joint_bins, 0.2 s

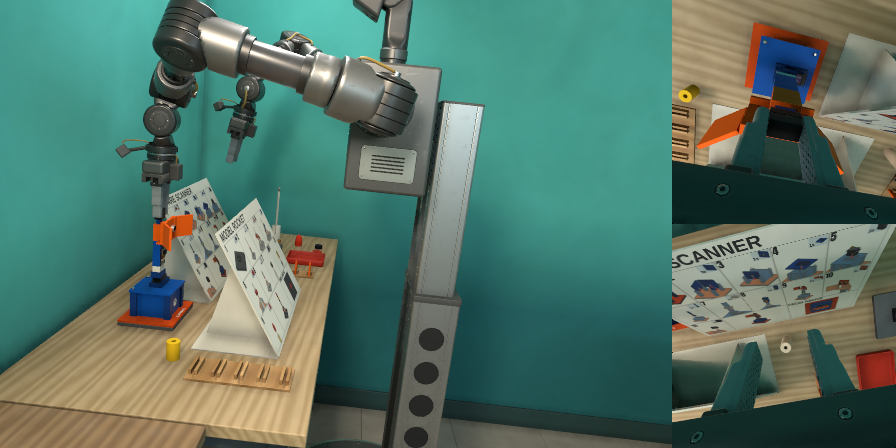R joints 120 38 -115 127 -70 3 -4, 477 -252 361, 21 1 -98, 1 -100 0, 42. L joints 105 10 -119 90 -64 15 -10, 552 112 266, 0 0 -100, 1 -100 0, 27. Torso joints 849. Base. Camera 120 1257 546, 2 -97 -23, -99 -4 10

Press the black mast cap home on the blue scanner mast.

128 128 128 128 128 128 128 97 128 128 128 128 128 128 127 0 128 128 128 128
